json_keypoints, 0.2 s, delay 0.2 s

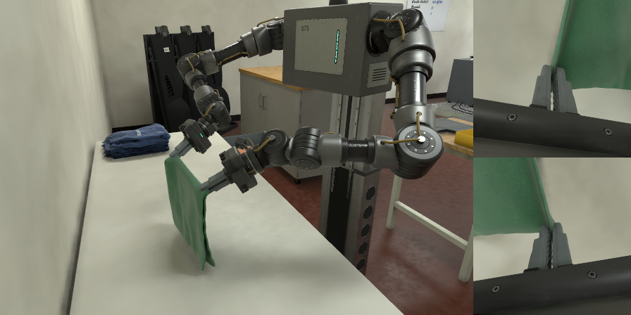R 618 -144 1065, 87 7 -49, 50 -7 87, 4. L 655 122 1064, 77 -42 -48, -49 7 -87, 5. Base. Camera 1022 795 1446, -53 -77 -36, -82 57 -2
{"right": {"points": [514.1, -152.0, 1123.7, 612.2, -142.7, 1054.2, 624.2, -144.4, 1075.1]}, "left": {"points": [562.4, 171.8, 1121.3, 649.0, 122.6, 1053.3, 661.5, 120.7, 1075.2]}, "base": [0.0, 0.0, 0.000]}

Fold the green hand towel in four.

{"right": {"points": [488.5, -174.3, 1121.2, 588.5, -174.3, 1054.1, 598.2, -176.6, 1071.5]}, "left": {"points": [566.9, 144.3, 1121.4, 648.6, 88.7, 1052.0, 661.7, 85.4, 1075.3]}, "base": [0.0, 0.0, 0.001]}
